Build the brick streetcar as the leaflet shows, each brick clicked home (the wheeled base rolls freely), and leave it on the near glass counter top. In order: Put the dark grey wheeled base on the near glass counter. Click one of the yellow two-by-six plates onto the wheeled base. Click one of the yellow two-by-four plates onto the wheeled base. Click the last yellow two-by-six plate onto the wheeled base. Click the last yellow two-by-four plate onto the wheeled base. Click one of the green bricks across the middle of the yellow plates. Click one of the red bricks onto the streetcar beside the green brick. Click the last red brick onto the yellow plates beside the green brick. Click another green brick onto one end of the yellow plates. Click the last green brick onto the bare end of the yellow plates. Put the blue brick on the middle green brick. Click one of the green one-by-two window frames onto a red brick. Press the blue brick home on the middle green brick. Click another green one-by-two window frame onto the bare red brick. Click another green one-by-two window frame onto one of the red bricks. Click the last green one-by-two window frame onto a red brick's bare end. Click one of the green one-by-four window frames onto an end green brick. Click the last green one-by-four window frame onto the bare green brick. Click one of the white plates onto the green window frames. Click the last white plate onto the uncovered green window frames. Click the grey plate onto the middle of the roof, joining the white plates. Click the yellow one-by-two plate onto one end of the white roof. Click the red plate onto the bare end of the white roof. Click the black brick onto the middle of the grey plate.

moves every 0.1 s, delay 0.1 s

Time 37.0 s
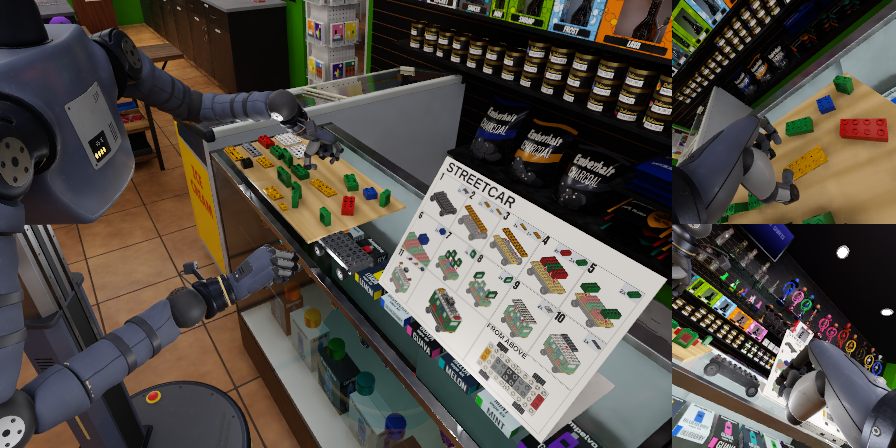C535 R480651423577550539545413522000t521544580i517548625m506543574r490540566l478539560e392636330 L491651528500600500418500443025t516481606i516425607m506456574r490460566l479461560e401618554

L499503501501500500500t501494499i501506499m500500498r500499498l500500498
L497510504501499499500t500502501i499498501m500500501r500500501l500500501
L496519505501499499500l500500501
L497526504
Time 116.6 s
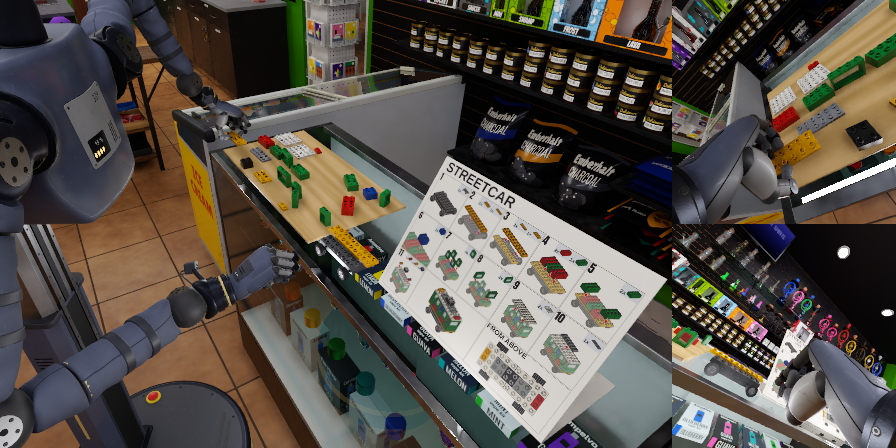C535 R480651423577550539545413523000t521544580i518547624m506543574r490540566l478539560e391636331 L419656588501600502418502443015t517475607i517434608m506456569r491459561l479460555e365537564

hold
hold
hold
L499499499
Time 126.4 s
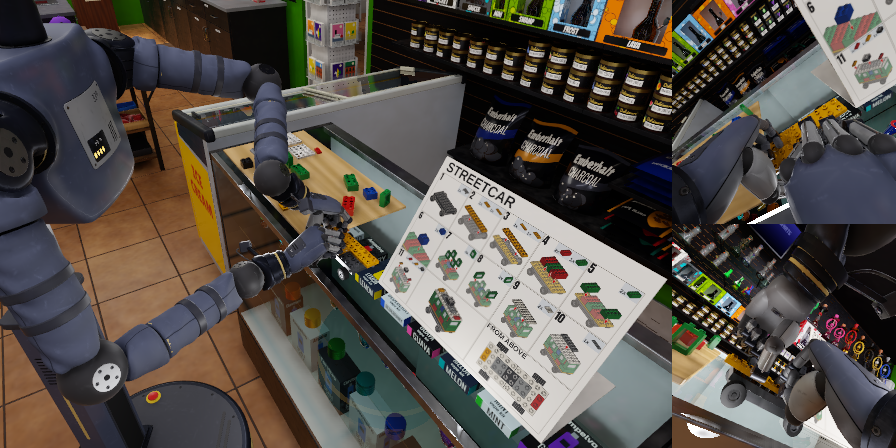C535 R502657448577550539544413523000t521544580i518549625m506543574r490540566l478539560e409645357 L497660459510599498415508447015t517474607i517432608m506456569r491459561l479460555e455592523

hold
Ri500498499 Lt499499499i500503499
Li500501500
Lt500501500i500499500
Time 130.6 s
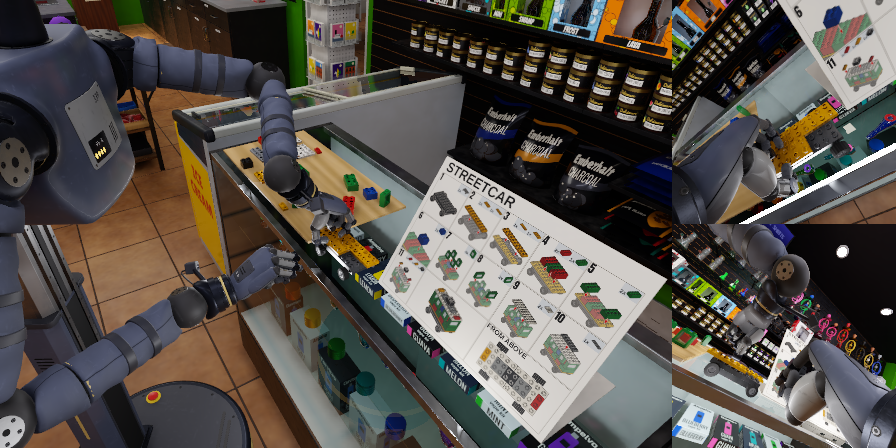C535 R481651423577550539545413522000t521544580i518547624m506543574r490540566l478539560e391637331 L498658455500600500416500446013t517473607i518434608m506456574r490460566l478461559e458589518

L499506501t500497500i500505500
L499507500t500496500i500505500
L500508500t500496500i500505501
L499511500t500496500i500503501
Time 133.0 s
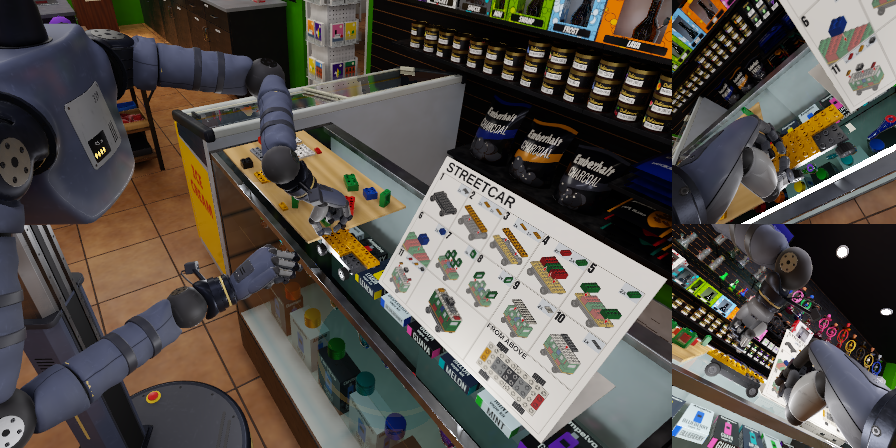C535 R481651423577550539545413522000t521544580i518547624m506543574r490540566l478539560e391637331 L497653457500600500416500446000t518463606i519443608m507456572r490459564l479461558e457587521

L490497516
L495499508
hold
hold
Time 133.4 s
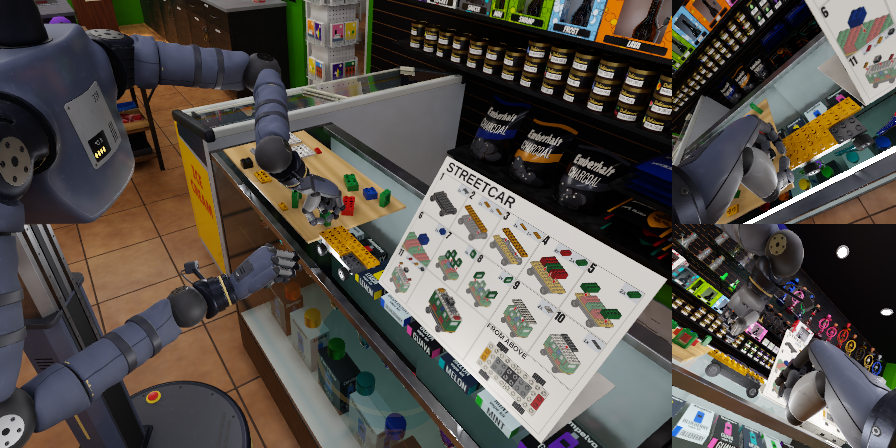C535 R480651423577550539545413522000t521544580i518547624m506543574r490540566l478539560e391637331 L493651463500600499416500446000t518463606i519443608m507456574r490459566l479461560e455586527

hold
hold
hold
L500500501
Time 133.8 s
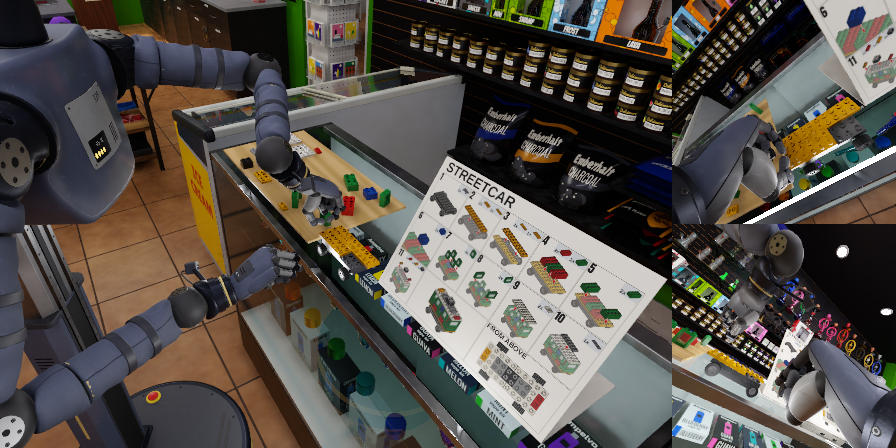C535 R481651423577550539545413522000t521544580i518547624m506543574r490540566l478539560e391637331 L494652462500600500416500446000t518463606i519443608m507456574r490459566l479461560e455586527

hold
hold
hold
L497495510t500509500i499492499e497492509
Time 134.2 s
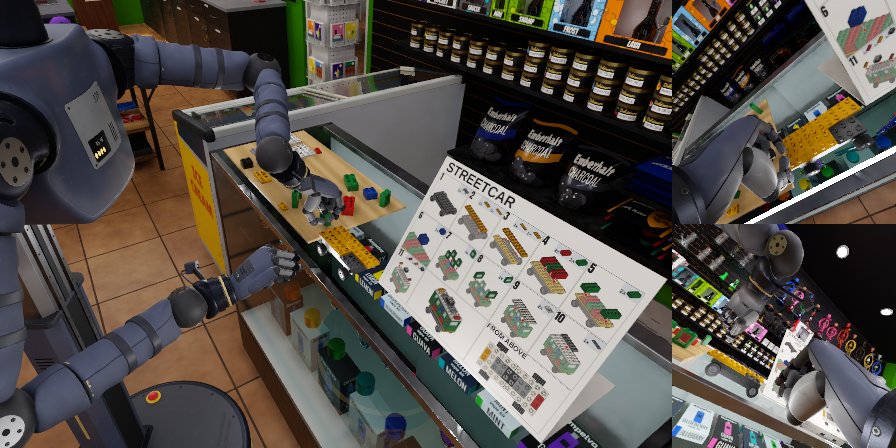C535 R480651423577550539545413522000t521544580i518547624m506543574r490540566l478539560e391637331 L494652463500600500416500446000t518463606i519443608m507456574r490459566l479461560e455586527

L493490521t499516501i498483500
L489491533t499514500i498485500
L486496542t499509500
L484499548501501500500e470491541
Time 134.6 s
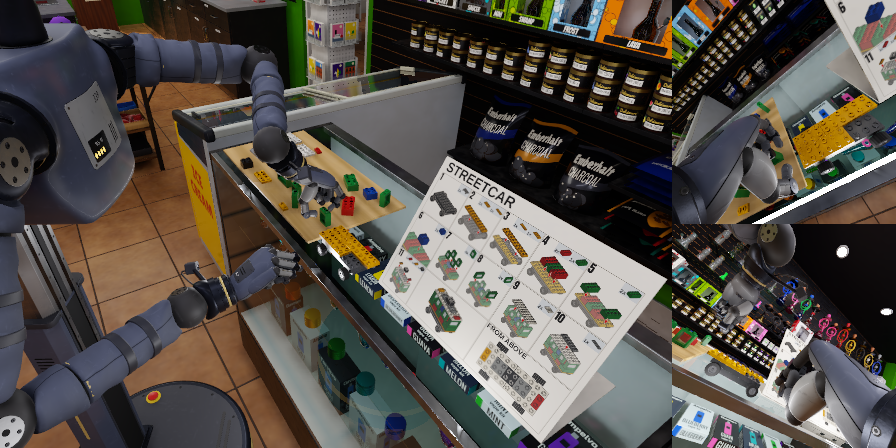C535 R481651423577550539545413522000t521544580i518547624m506543574r490540566l478539560e391636331 L491649470500600500416500446019t517476607i517429608m507456574r490459566l479461560e451583534

L482500551e464490542
L482499552e458490542
L482500552500501500500e453489540
L483500552
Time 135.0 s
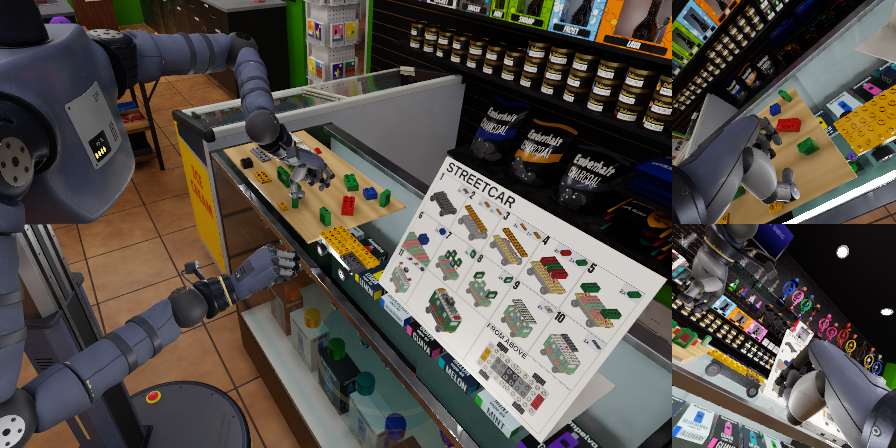C535 R481651423577550539545413522000t521544580i518547624m506543574r490540566l478539560e391636331 L484648492500600500415501447023t517480606i516426608m507456574r490459566l479461560e436579552

L483500552
L482500552
L480500551500501500500
L476500549
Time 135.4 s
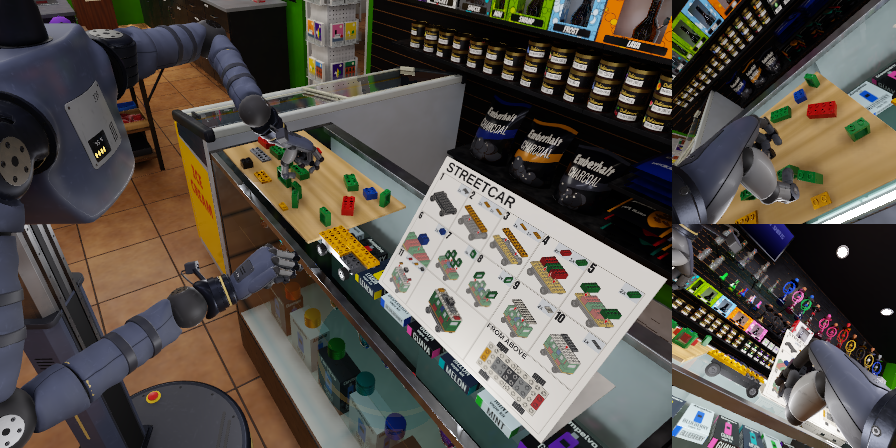C535 R480651423577550539545413522000t521544580i518547624m506543574r490540566l478539560e391636331 L477648514501600500415501448023t517480606i516426608m507456574r490459566l479461560e413575566

L471500545501501499500
L465500541
L460500536
L459501531500501500500e439488498
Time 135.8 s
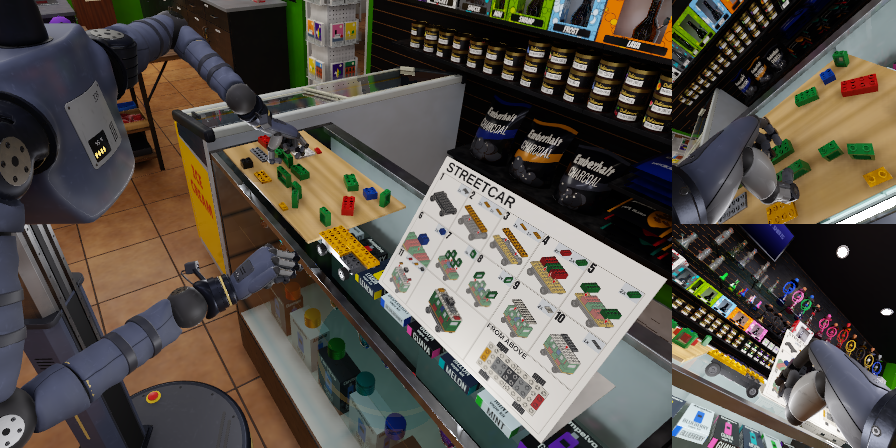C535 R480651423577550539545413522000t521544580i518547624m506543574r490540566l478539560e391636331 L465648534501600501414502449023t517480606i516426608m507456574r490459566l479461560e386571572

L461502526e443490493
L467505521
L474509517
L483513511
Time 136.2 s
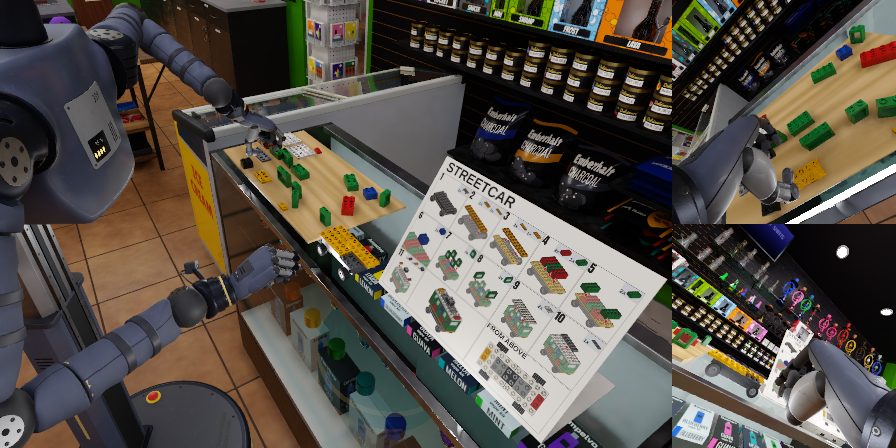C535 R480651423577550539545413522000t521544580i518547624m506543574r490540566l478539560e391636331 L448649546502600501413502450023t517480606i516426608m507456574r490459566l479461560e363566570

L491513506
L497509503
L499503501
hold
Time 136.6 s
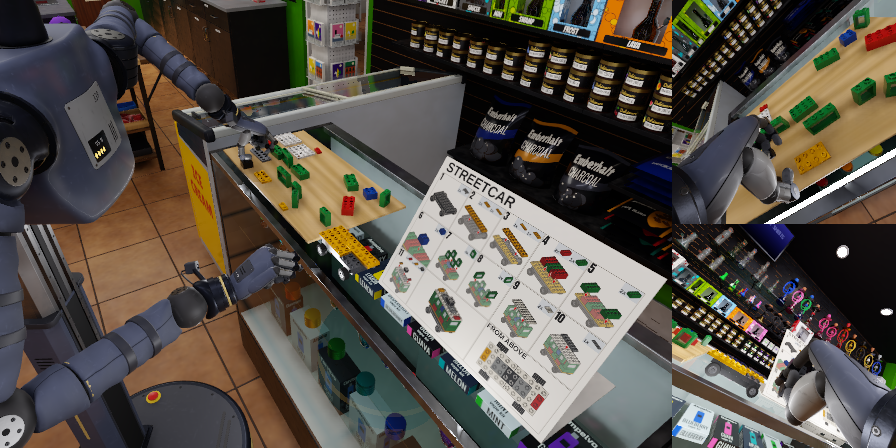C535 R481651423577550539545413522000t521544580i518547624m506543574r490540566l478539560e391637331 L443654549501600501413502450023t517480606i516426608m507456574r490459566l479461560e359565569

hold
hold
hold
L500512500
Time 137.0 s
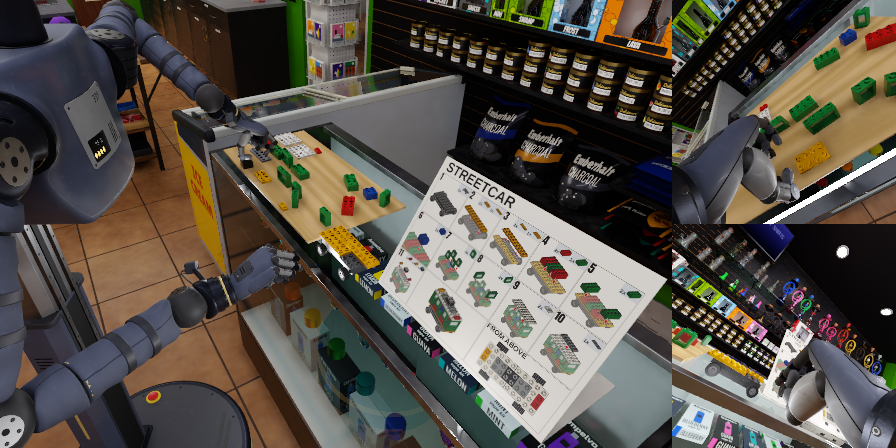C535 R480651423577550539545413522000t521544580i518547624m506543574r490540566l478539560e391637331 L443654549501600501413502450023t517480606i516426608m507456574r490459566l479461560e359565569

L500524501
L500529501
L500527501
L500522500
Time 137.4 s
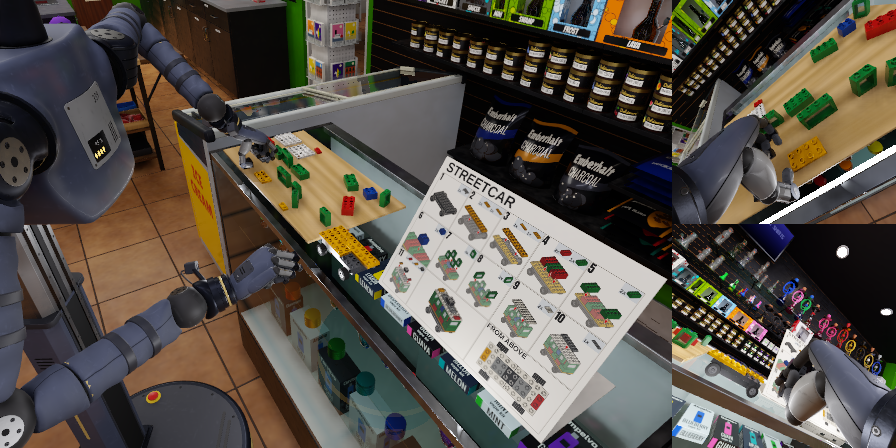C535 R480651423577550539545413522000t521544580i518547624m506543574r490540566l478539560e391637331 L443662550501600501413502450023t517480606i516426608m507456574r490459566l479461560e365567570

L500516500
L499508500
hold
L499502500
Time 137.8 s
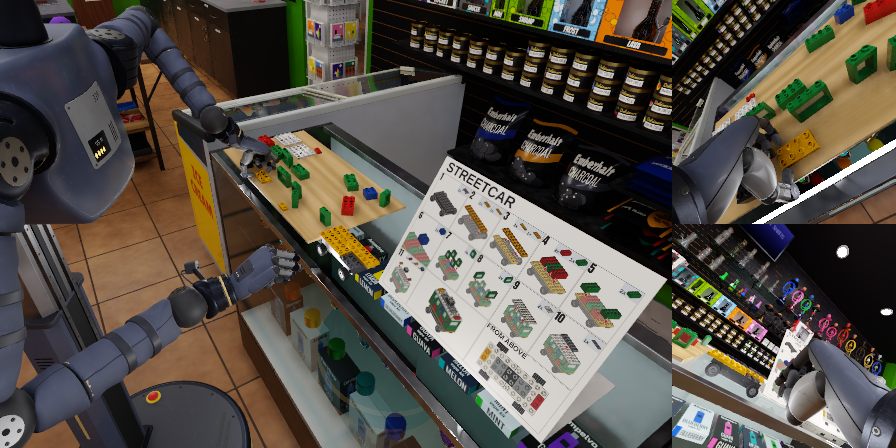C535 R480651423577550539545413522000t521544580i518547624m506543574r490540566l478539560e391636331 L443669550502600501413502450024t516480606i516426607m507456574r490460566l479461560e370568571

hold
Lt500496500i500504500
Lt501495500i501505500
hold
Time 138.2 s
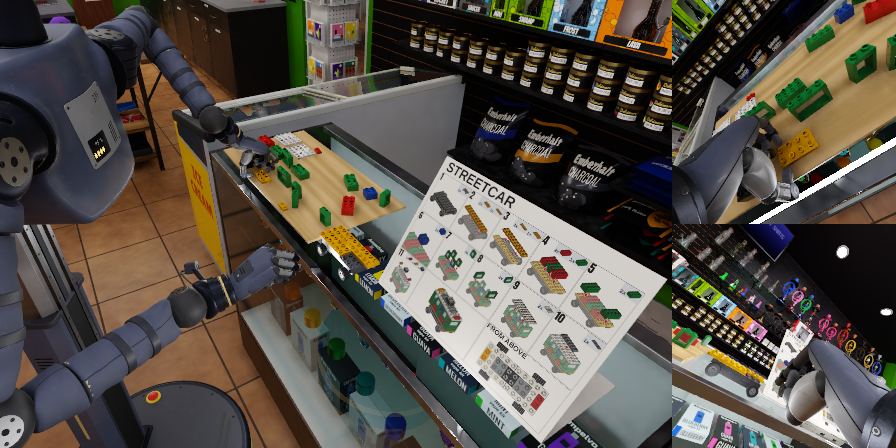C535 R480651423577550539545413522000t521544580i518547624m506543574r490540566l478539560e391637331 L443669550501600501413502450021t516478606i517428607m507456574r490460566l479461560e370568571

Li500504501
Lt500498501i500504501
Li500504501
Lt500497500
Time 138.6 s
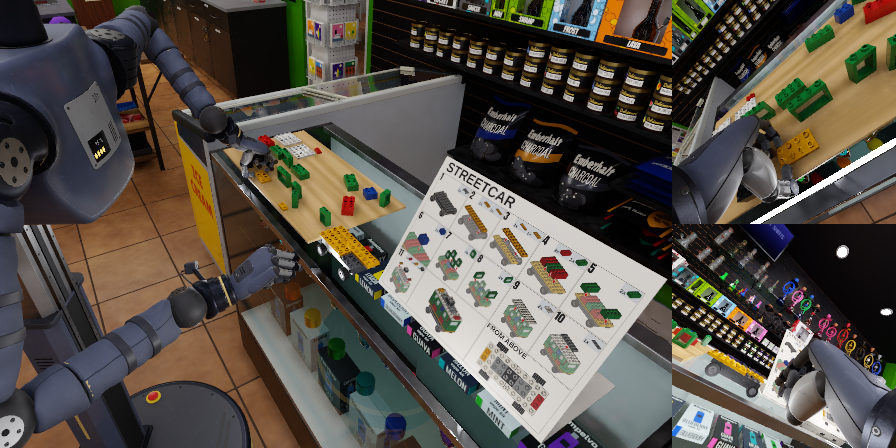C535 R480651423577550539545413522000t521544580i518547624m506543574r490540566l478539560e391637331 L443669550501600501413502450016t517475606i517433608m507456574r490460566l479461560e370568571

Lt500496500
L500502500t500498499i500503499m499500499r500500499l500500499
L500500500m500500497r500500497l500500498
L500497500l501500497
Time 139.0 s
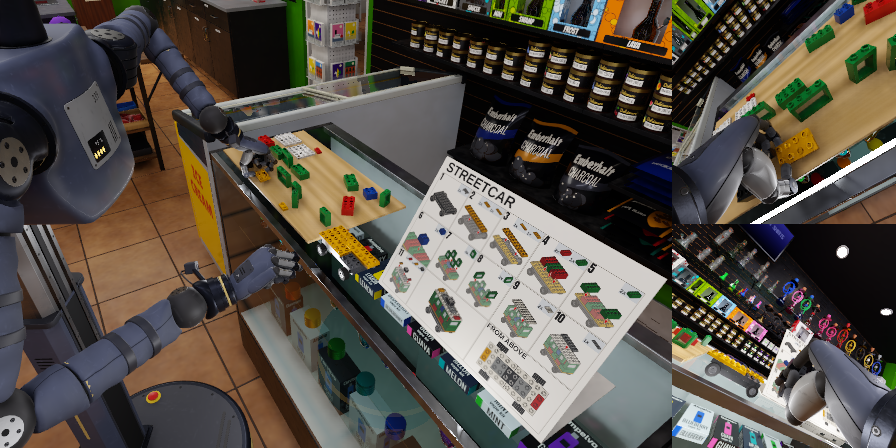C535 R480651423577550539545413522000t521544580i518547624m506543574r490540566l478539560e391637331 L443669550501600501413502450014t517474606i517434607m506456573r490460566l478461559e370568571

L501490500m500500497r500500497
L501483500t500498500m500500497r500500497l501499498
L500472500
L499466500i500503499r500499498l500499499
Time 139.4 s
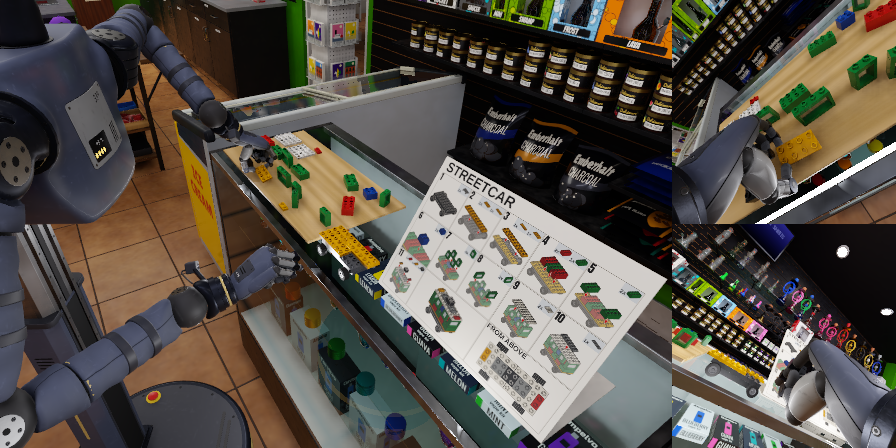C535 R481651423577550539545413522000t521544580i518547624m506543574r490540566l478539560e391637331 L443664550501600501413501450013t517473607i517435607m507456569r490460562l479460556e367567571

L499476499m500500499
hold
hold
L501501501
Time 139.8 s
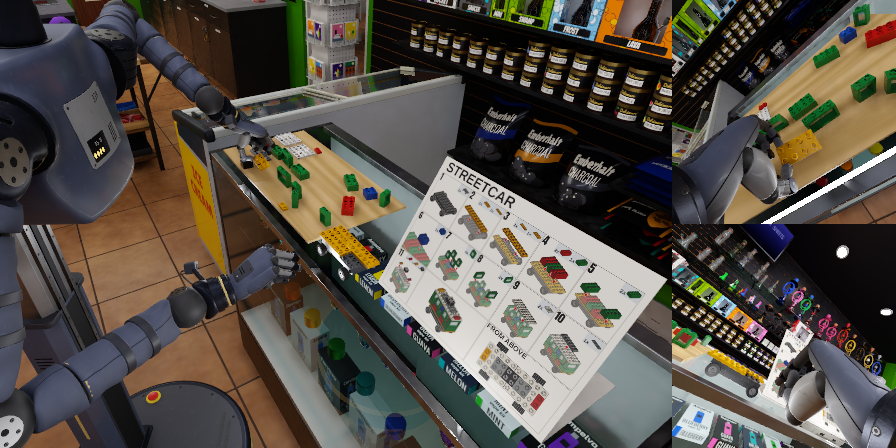C535 R480651423577550539545413522000t521544580i518547624m506543574r490540566l478539560e391637331 L443656549501600501413502450013t517474607i517434608m507456568r490459561l479460555e360564569

L501501501
L501504506
L502510510500499500500
L503515511
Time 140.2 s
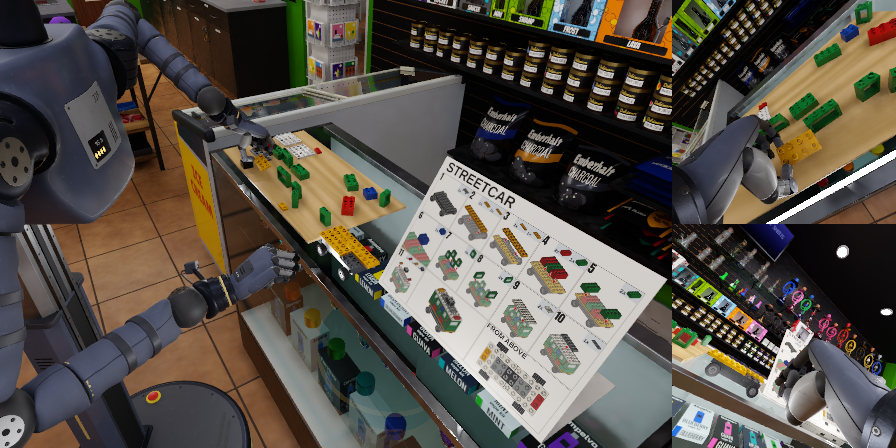C535 R480651423577550539545413522000t521544580i518547624m506543574r490540566l478539560e391637331 L443657551501600501413502450014t517474608i517434608m507456568r490459561l479460555e361565569

L503518509500499499500
L502520506500498499500
L501519504500498500500
L500515501
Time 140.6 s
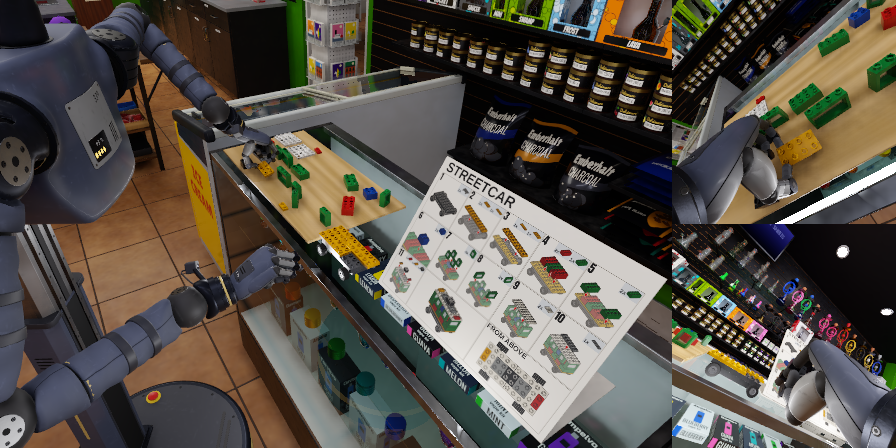C535 R480651423577550539545413522000t521544580i518547624m506543574r490540566l478539560e391637331 L445665555502600501415502448014t517474608i517434608m507456568r490459561l479460555e365566570

L500511500
hold
L499503500
hold
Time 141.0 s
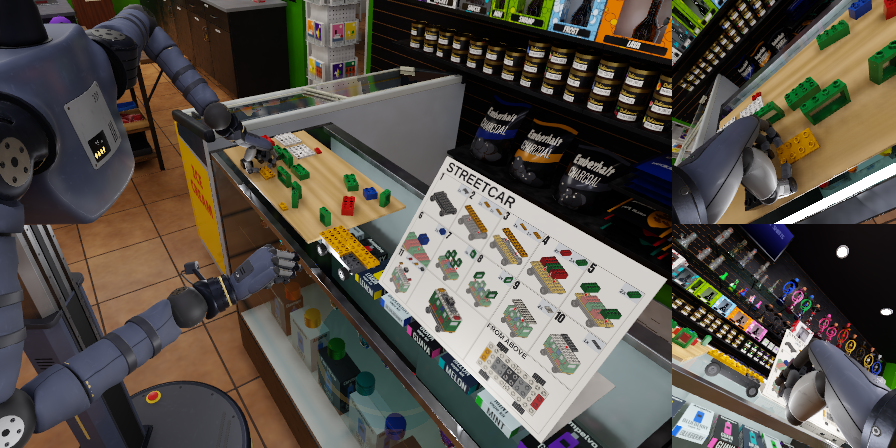C535 R480651423577550539545413522000t521544580i518547624m506543574r490540566l478539560e391636331 L445668555502600501415502448013t517473606i517434608m507456568r491459560l478460555e369568571

hold
Li500503499m500500501r499500501
Lt500499500i500501500m500500502r500501502l500501501
Lt500502500i500497500m500500503r500501503l500501502
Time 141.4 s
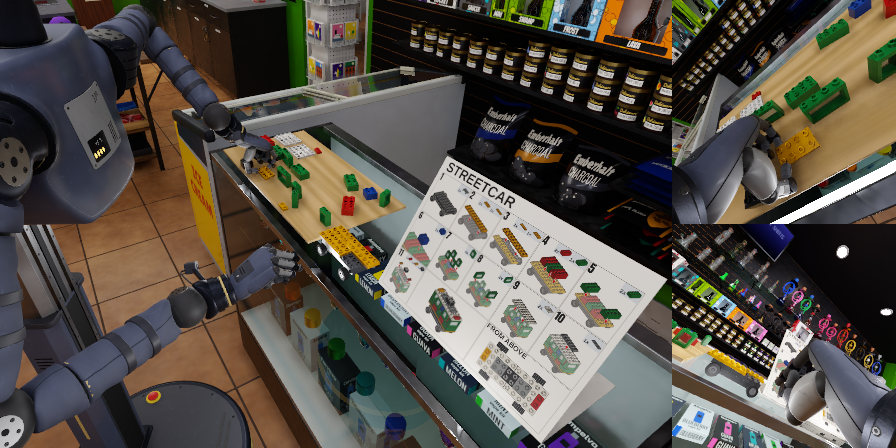C535 R480651423577550539545413522000t521544580i518547624m506543574r490540566l478539560e391637331 L444669555502600501415502448013t517473606i517434608m507456569r490459561l478460555e369568571

L501501501t499508501i499492500m500500503r500500503l501501503
Lm500500503r500500503
Lt500504500l501500502
Lm500500502
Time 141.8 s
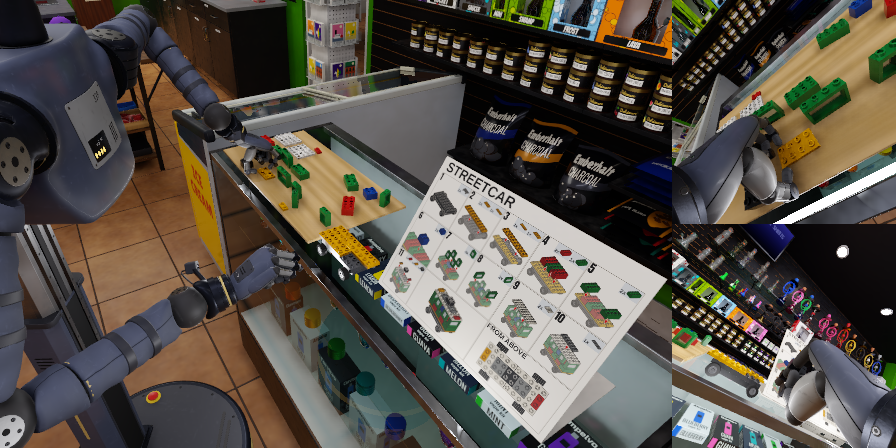C535 R480651423577550539545413522000t521544580i518547624m506543574r490540566l478539560e391637331 L445669555501600501415502448023t516480607i517427608m507456573r490460565l479461559e370568571

hold
hold
L500501500
L500502500
hold
L500503500
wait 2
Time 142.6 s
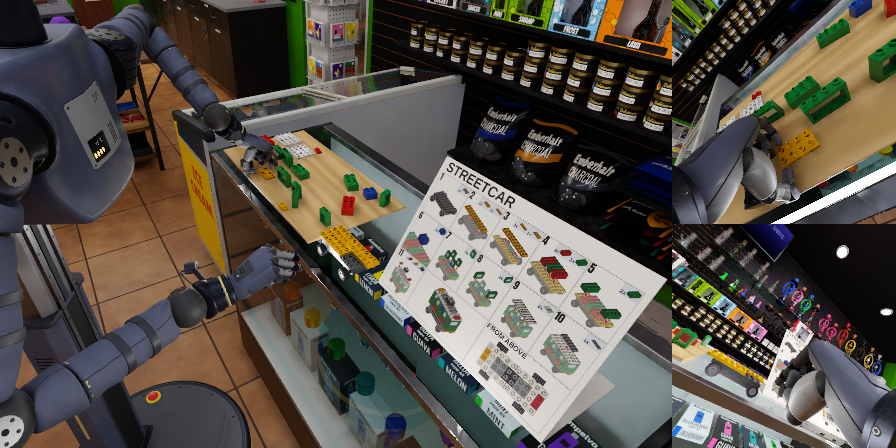C535 R480651423577550539545413522000t521544580i518547624m506543574r490540566l478539560e391637331 L444669555502600501415502448024t517480606i516426607m507456574r491460566l479461559e370568571

L501503500t500496500i500504500
Lt501495500i501505500
L501502500
L501502500i500504501
Li500504501
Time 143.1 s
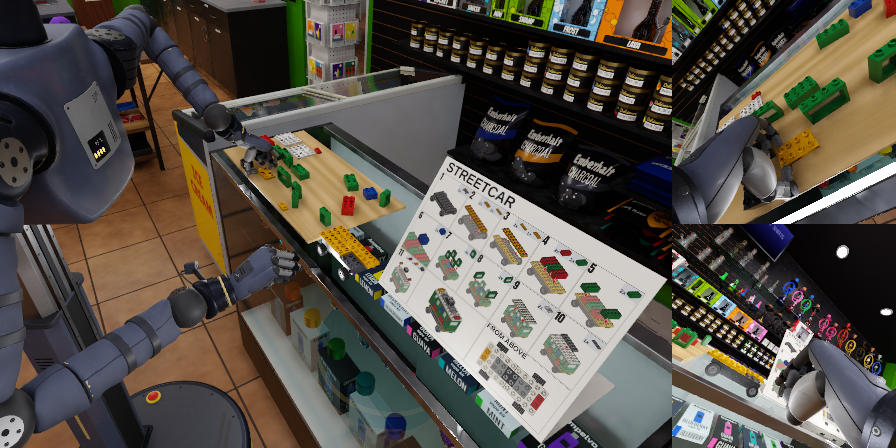C535 R480651423577550539545413522000t521544580i518547624m506543574r490540566l478539560e391637331 L445669555502600501415502448018t517476606i517430607m507456574r491460566l479461559e370568571

Lt500498501i500504501
Lt500497500
Lt500496500
L500500500t500499500i500502499
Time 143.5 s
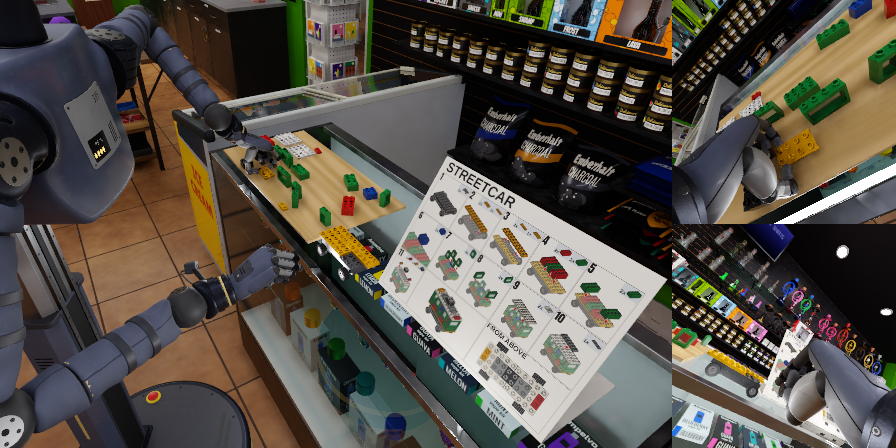C535 R480651423577550539545413522000t521544580i518547624m506543574r490540566l478539560e391637331 L445669555502600501415502448014t517474606i517434608m507456574r491460566l479461559e370568571

L500497500t500499500i501503499m500500497r499500498l500500498
L500491500r500500497
L500483500m500500497r500500497l501500497
L500472500t500498499i500503499m500500497r500499498
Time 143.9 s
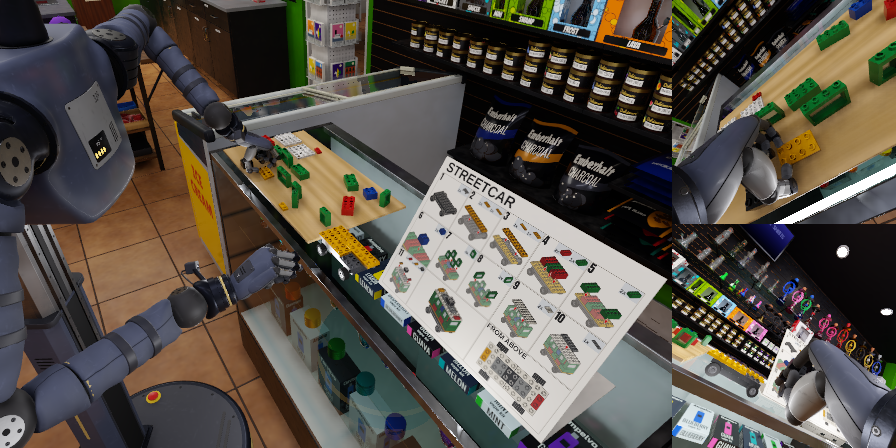C535 R481651423577550539545413522000t521544580i518547624m506543574r490540566l478539560e391637331 L445667555501600501415502448013t517474606i518435607m507456572r490460564l478461558e369567571

L500466500r500499498l500499498
L499476499
hold
Lm500500499
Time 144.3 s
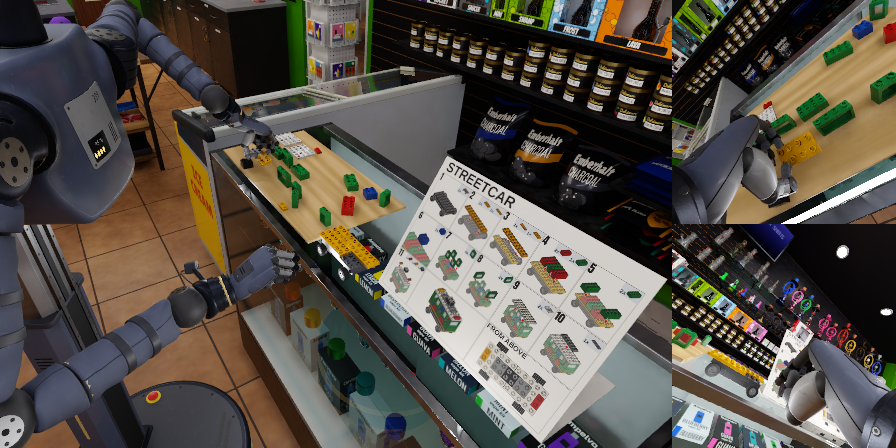C535 R480651423577550539545413522000t521544580i518547624m506543574r490540566l478539560e391637331 L445656554502600501415502448012t517473606i518436607m507456569r490459561l479460555e361564569

L501501501
hold
hold
L500506500
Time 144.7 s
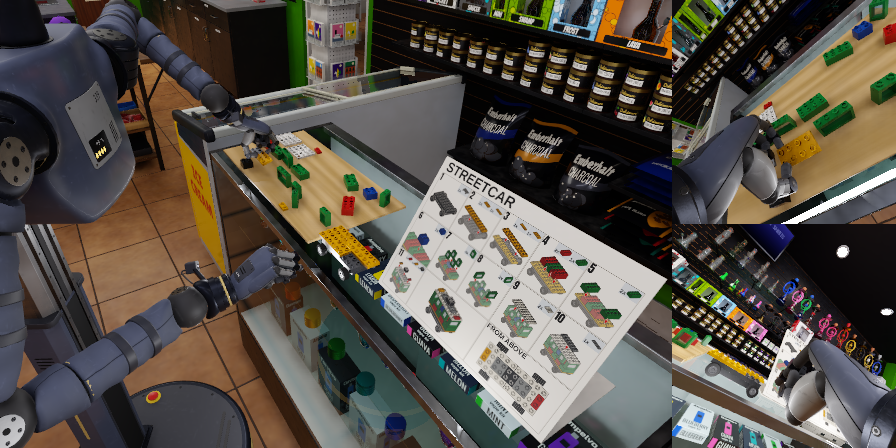C535 R481651423577550539545413522000t521544580i518547624m506543574r490540566l478539560e391637331 L445656555501600501415502448012t517473606i517435607m507456568r490459561l478460555e361564569

L500514500
L500518500
L500519501
L500518501
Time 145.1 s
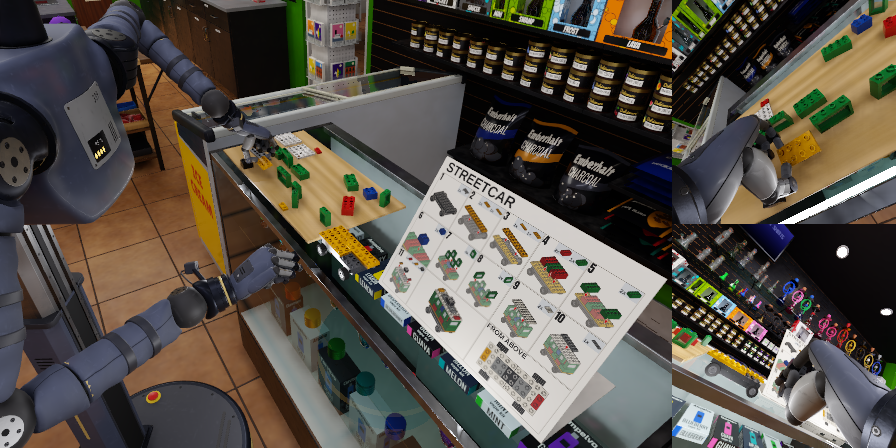C535 R480651423577550539545413522000t521544580i518547624m506543574r490540566l478539560e391637331 L445661555502600501415502448012t517473606i517435607m507456568r490459561l478460555e364565570

L500516500
L499513499500499500500
L499510500
Lt500499500
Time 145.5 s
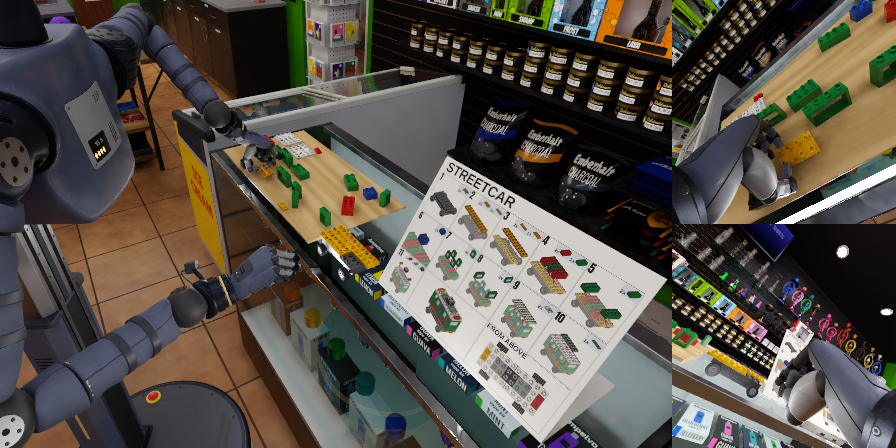C535 R480651423577550539545413522000t521544580i518547624m506543574r490540566l478539560e391637331 L445667555502600501415502447012t517472606i518435607m507456568r490459561l478460555e369567571

hold
hold
L499502501
Lt500502501i500501500m500500501r500500501l501500501
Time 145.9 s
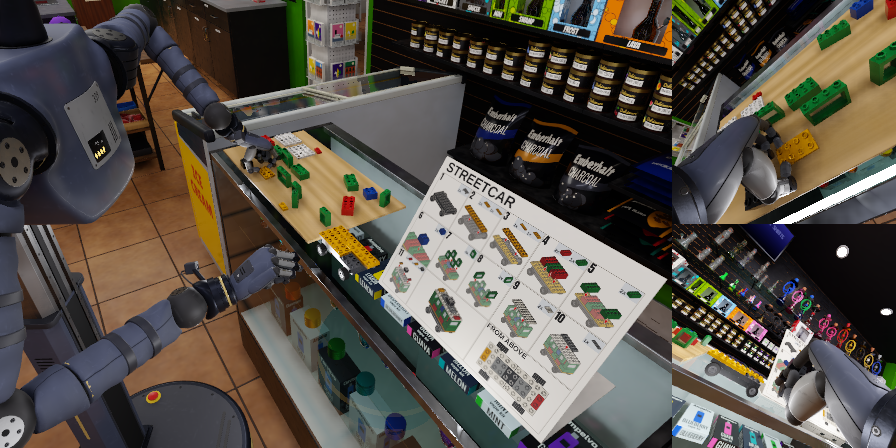C535 R480651423577550539545413522000t521544580i518547624m506543574r490540566l478539560e391637331 L445668555502600501415502447011t517471605i517434608m507456568r490459561l478460555e370567571

Lt500506502i500496500m499501504r500501503l501501503
Lt499509503i499493500m499500505r500501505l501501504
Lt499507502m500500505
hold
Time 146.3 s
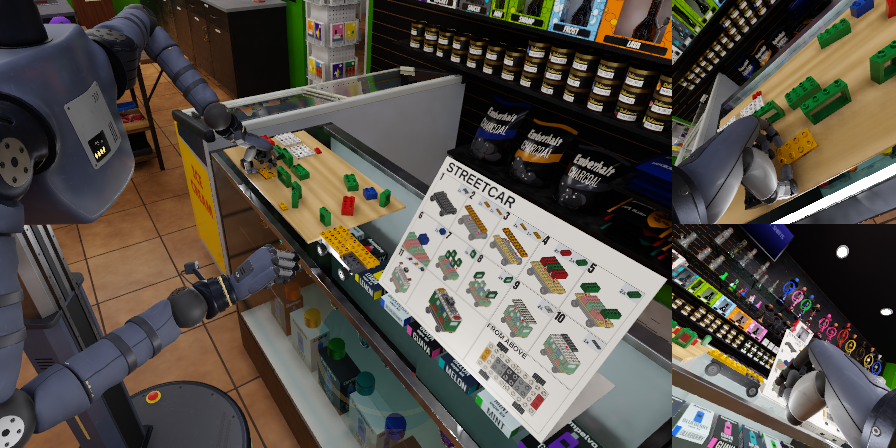C535 R480651423577550539545413522000t521544580i518547624m506543574r490540566l478539560e391637331 L445669555501600501415502447018t517477607i517430608m506457572r491460564l479461558e370567571

Lt500502499m500500501
Li500499500
hold
L500501500
Lt500499500
L500502500
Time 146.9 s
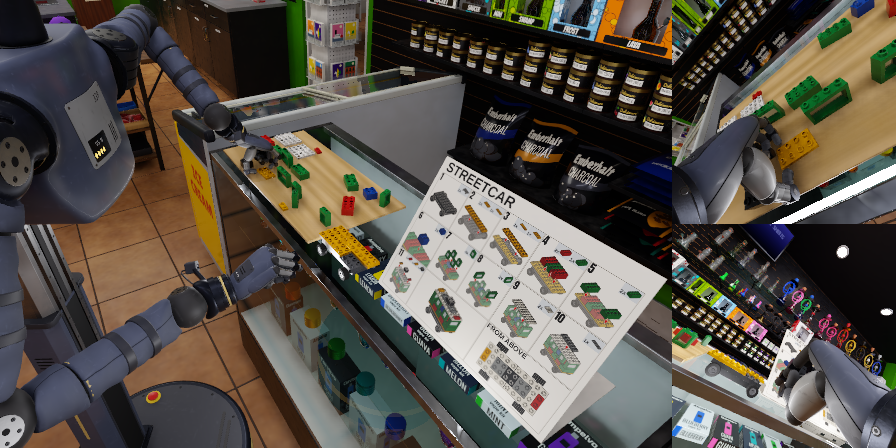C535 R480651423577550539545413522000t521544580i518547624m506543574r490540566l478539560e391637331 L445669555502600501415502447025t516481606i516426607m506456574r491460566l479461559e370567571

hold
L500502500
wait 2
L500499500
L501496499
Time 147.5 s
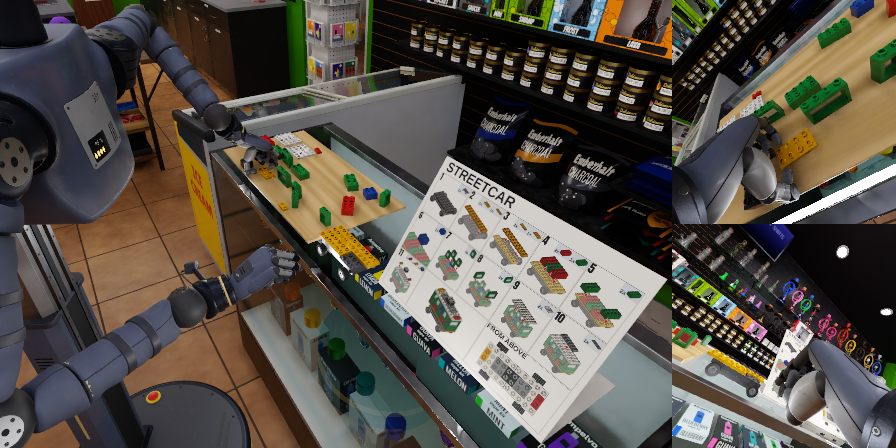C535 R480651423577550539545413522000t521544580i518547624m506543574r490540566l478539560e391637331 L445669555502600501415502447024t516480606i516426607m506456574r491460566l479461559e370568571

L505495494500498500500
L508496490500496500500
L506500492
L503503497
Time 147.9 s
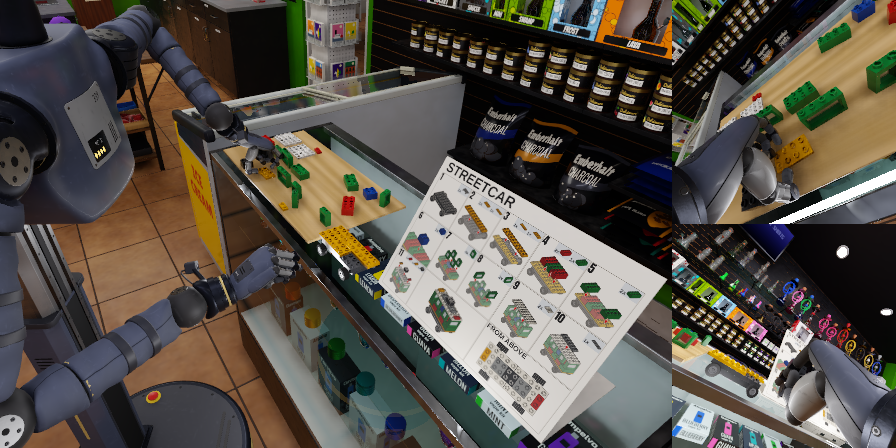C535 R480651423577550539545413522000t521544580i518547624m506543574r490540566l478539560e391637331 L447667552501600501417502444024t516480606i516426608m506456574r491460566l479461559e372568571

L500505500
L500505500
hold
hold
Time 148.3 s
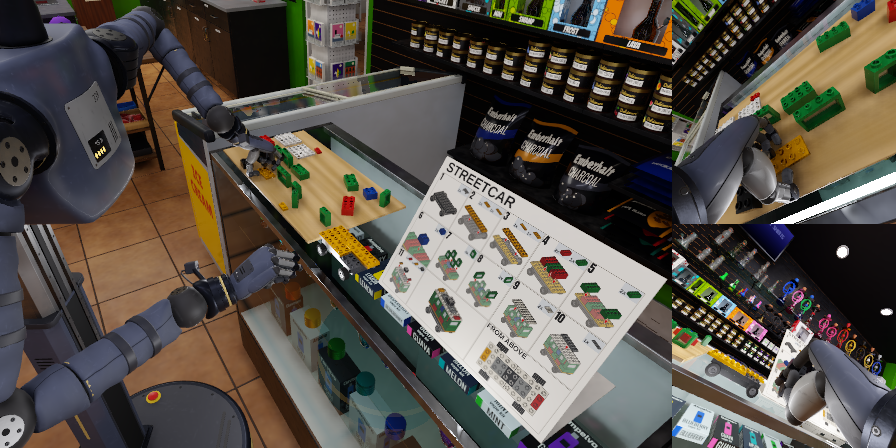C535 R480651423577550539545413522000t521544580i518547624m506543574r490540566l478539560e391637331 L447669552502600501417502444024t516480606i516426607m506456574r491460566l479461559e374569572

hold
Lt500497500i500504500
Lt501491500i500505500
Lt501493501
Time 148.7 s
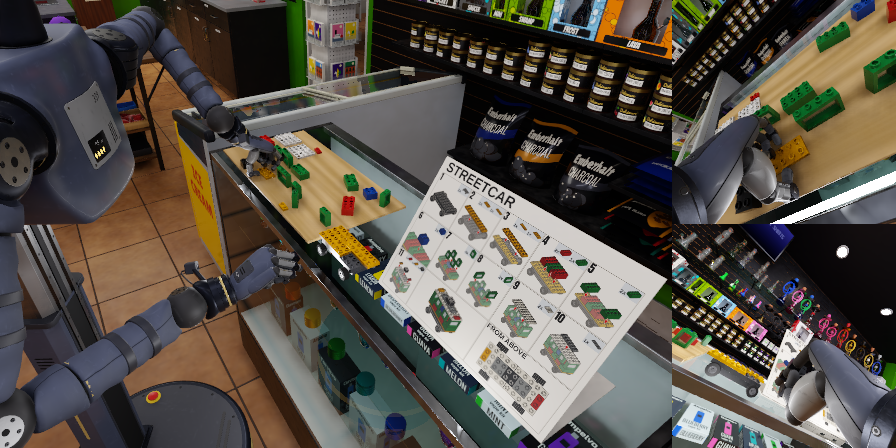C535 R480651423577550539545413522000t521544580i518547624m506543574r490540566l478539560e391637331 L447669552502600501417502444022t516479606i517427607m506456574r491460566l479461559e374569572

Lt500498501i500504501
Lt500500501i500505500
hold
Lt500498500
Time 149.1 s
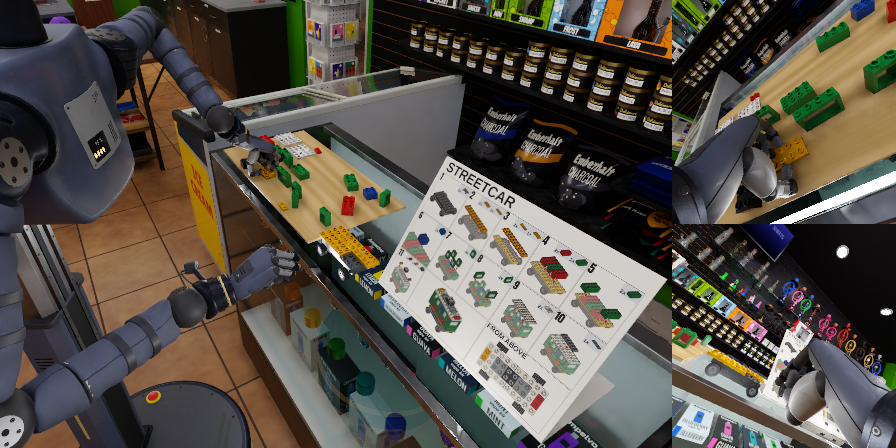C535 R480651423577550539545413522000t521544580i518547624m506543574r490540566l478539560e391637331 L447669552502600501417502444015t517474607i517432608m506456574r491460566l479461559e374569572

Lt500499499i500502499m500500499r499500499
Li500503499m500500497r499500497l500500498
L499500500t500498499r500500497
L500496500m500500497r500500497l501500497
L500490501m500500497r500499498
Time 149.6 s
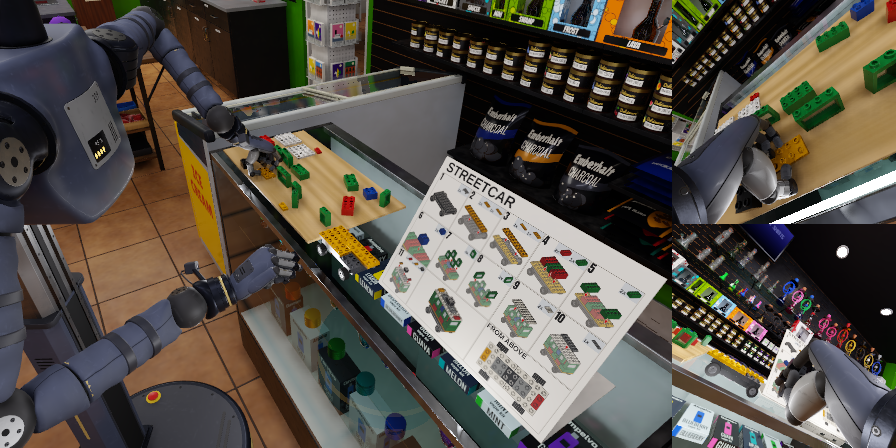C535 R480651423577550539545413522000t521544580i518547624m506543574r490540566l478539560e391637331 L447669552501600501417502444015t517474606i517433607m506456572r490460564l478461558e374569572

L501484501m500500497r500499498l500499498
L500473500
L500466500r500499499e474494495
L500475500
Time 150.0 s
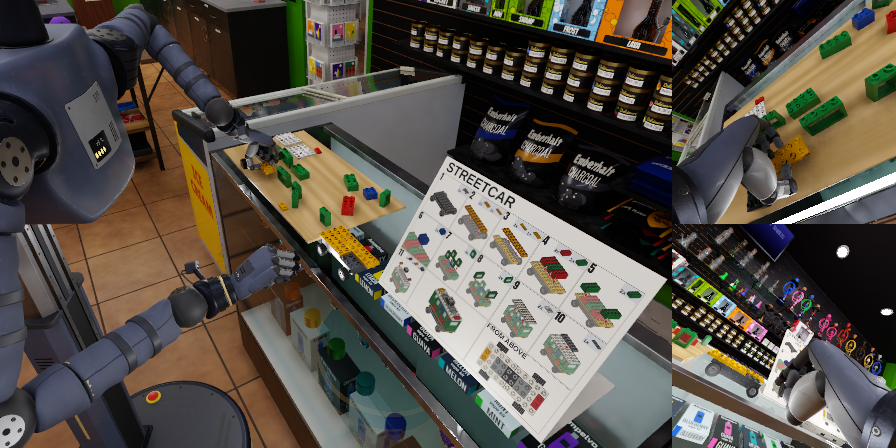C535 R481651423577550539545413522000t521544580i518547624m506543574r490540566l478539560e391637331 L447662552501600501417502444014t517474606i517433608m506456569r490459561l478460555e369567571

hold
hold
hold
hold
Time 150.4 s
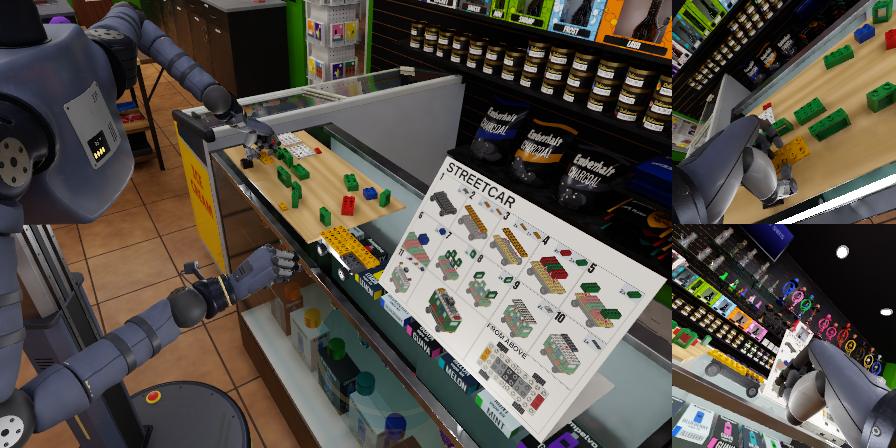C535 R480651423577550539545413522000t521544580i518547624m506543574r490540566l478539560e391637331 L447655552501600501417502444014t517474606i517433608m506456568r490459561l478460555e364566570

hold
L503489496
L510481491
L521481483
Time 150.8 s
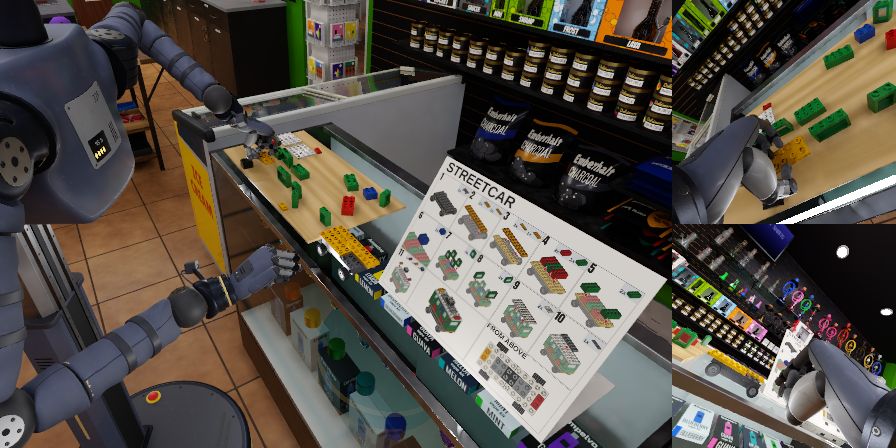C535 R480651423577550539545413522000t521544580i518547624m506543574r490540566l478539560e391637331 L447654551501600501417502444015t517474606i517432608m506456568r490459561l478460555e364566570

L531488475500501500500
L538494469
L541498467499501500500
L540500465
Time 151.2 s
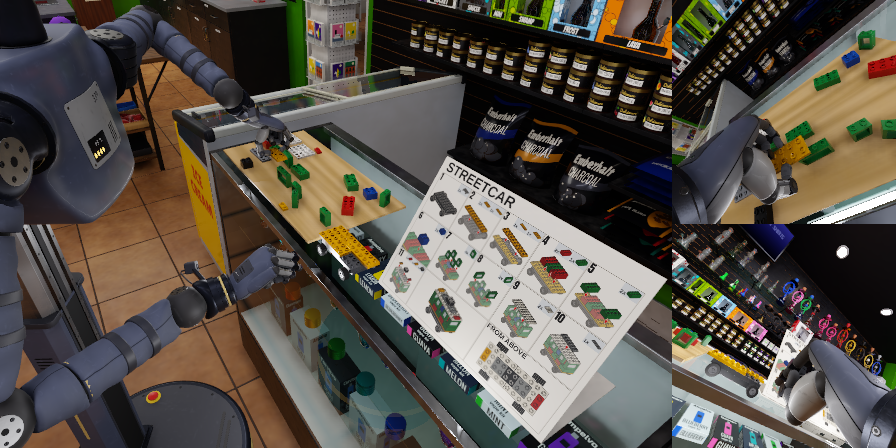C535 R480651423577550539545413522000t521544580i518547624m506543574r490540566l478539560e391637331 L459648542502600501417502445015t517474606i517432608m506456568r490459561l478460555e377569572

L538500463
L534500459500501499500
L530500456499501499500e557507485
L525501453499501500500
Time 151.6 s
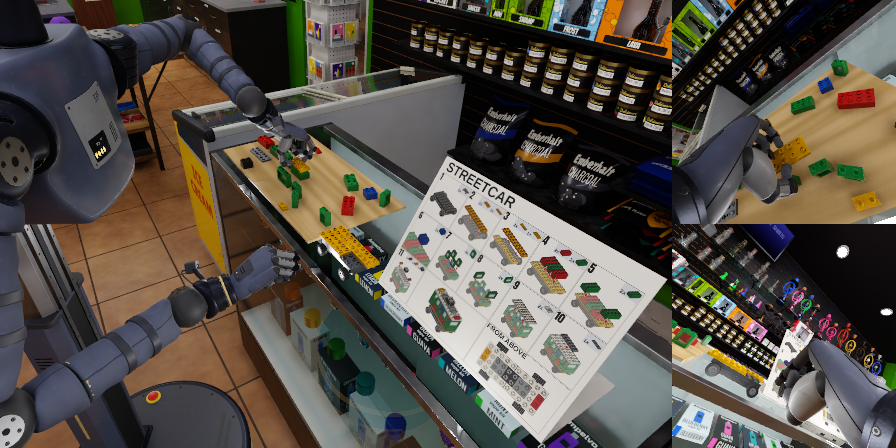C535 R480651423577550539545413522000t521544580i518547624m506543574r490540566l478539560e391637331 L475648526502600500416501446015t517474606i517432608m506456568r490459561l478460555e402574570

L522500451
L519501449499501500500
L518501449499502499500e547509470
L516501450e544507468
